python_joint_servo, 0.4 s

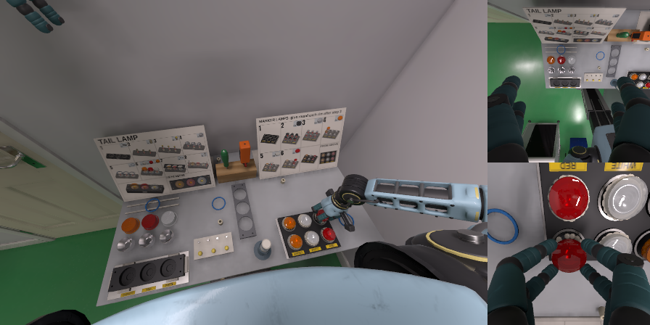R joints 35 89 -83 123 -121 52 134, 275 -366 71, 0 0 -100, -1 100 0, 27, tips 19 -21 131, 19 22 131, -19 23 131, -19 -22 131. L joints 148 24 -135 49 -43 115 -76, 490 284 646, 0 0 -100, 0 -100 0, 112, tips 19 66 131, 19 -66 131, -19 -66 131, -19 66 131. Torso joints 875. Base. Head -10 54. Camera 125 -14 716, 58 -11 -81, -18 -98 0
right.servo_j([0.614, 1.558, -1.443, 2.146, -2.118, 0.912, 2.344])
right.gripper.move(0.027)
right.move_thumb(0.019, -0.021, 0.131)
right.move_index(0.019, 0.022, 0.131)
right.move_middle(-0.019, 0.023, 0.131)
right.move_ring(-0.019, -0.022, 0.131)
left.servo_j([2.589, 0.425, -2.353, 0.856, -0.750, 2.000, -1.328])
left.gripper.move(0.112)
left.move_thumb(0.019, 0.066, 0.131)
left.move_index(0.019, -0.066, 0.131)
left.move_middle(-0.019, -0.066, 0.131)
left.move_ring(-0.019, 0.066, 0.131)
torso.move(0.875)
base.move(0.000, 0.000, 0.000)
head.move(-0.183, 0.942)

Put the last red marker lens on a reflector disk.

right.servo_j([0.593, 1.514, -1.456, 2.094, -2.145, 0.886, 2.350])
right.gripper.move(0.013)
right.move_thumb(0.019, -0.019, 0.130)
right.move_index(0.019, 0.019, 0.130)
right.move_middle(-0.019, 0.018, 0.130)
right.move_ring(-0.019, -0.019, 0.130)
